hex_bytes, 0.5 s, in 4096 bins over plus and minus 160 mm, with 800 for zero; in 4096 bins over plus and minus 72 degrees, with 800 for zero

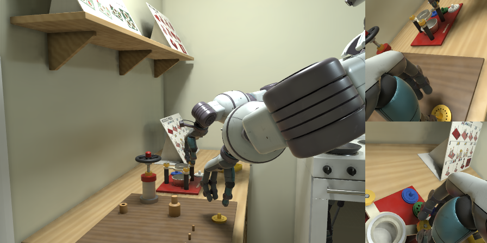R 41 342 1368, 0 100 -1, -24 1 97, 16, tips 22 39 153, 34 76 155, 9 76 155. L 118 371 963, -1 100 -1, 59 0 -81, 40, tips 21 -28 153, 34 -88 154, 9 -88 154. Base. Camera 457, 0 12 99, 100 1 0

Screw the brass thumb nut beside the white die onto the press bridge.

8008008007FB802804CC47E57128328128A98247FC8A282B800800800800800800AAA800800800800800800800800800800800800
